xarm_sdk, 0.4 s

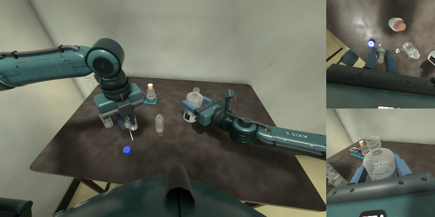R 507 -76 99, 78 60 -17, 61 -79 0, 64. L 352 142 123, 0 0 -100, 61 -79 0, 22. Base. Head 5 45. Camera 110 7 441, 70 6 -71, 9 -100 0
right.set_servo_cartesian([507.4, -76.3, 99.5, 179.6, -80.3, 38.2])
right.set_gripper_position(495)
left.set_servo_cartesian([352.4, 141.8, 122.9, -179.9, -0.1, 37.6])
left.set_gripper_position(174)
base.move(0.0, 0.0, 0.0)
head.move(5.0, 45.0)

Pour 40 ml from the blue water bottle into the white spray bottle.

right.set_servo_cartesian([507.4, -76.3, 98.5, 181.1, -79.9, 36.6])
right.set_gripper_position(670)
left.set_servo_cartesian([352.4, 141.8, 123.0, -179.9, -0.1, 37.6])
left.set_gripper_position(3)
